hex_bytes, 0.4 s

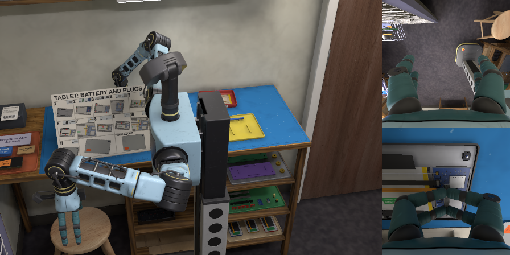R -330 1358 2004, 0 100 0, 98 0 19, 0, tips 19 -6 108, 19 7 108, -19 6 109, -19 -6 109. L -336 1038 959, 0 100 0, -16 0 99, 112, tips 19 66 131, 19 -66 131, -19 -66 131, -19 66 131. Base. Camera 2227, 0 59 81, 100 -1 0

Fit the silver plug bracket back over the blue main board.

82E783866800800800FFF800800800800800800800800800800800800800800800800800800000800800800800800800800800800800800800800800800
